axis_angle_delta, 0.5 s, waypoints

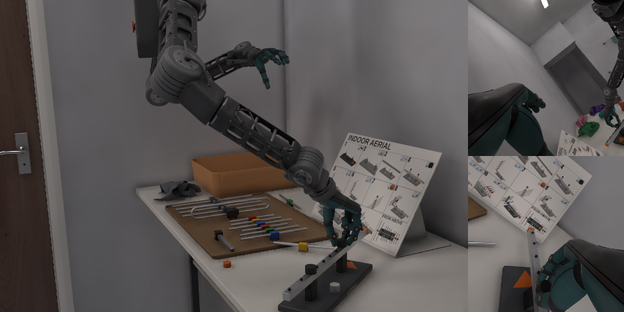R 367 -535 97, 0 0 -100, 96 29 0, 16, tips 16 31 124, 24 61 125, 6 64 126, -10 40 60. L 359 122 459, 24 -66 -71, -24 67 -70, 96, tips 15 12 123, 21 -106 124, 4 -106 125, -13 -107 122. Base. Camera -70 -1809 579, 14 97 -20, 99 -15 -4

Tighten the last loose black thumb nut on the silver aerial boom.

right position: 0.2 0.2 0.1; rotation: 0.00 -0.03 -1.00 22.5; gripper: 0.2; thumb: 0.0 1.0 -0.3; index: -0.1 -0.4 -0.1; middle: 0.0 -0.8 -0.3; ring: 0.0 0.1 -0.3
left position: 0.0 0.0 0.0
base: 0.0 0.0 0.0
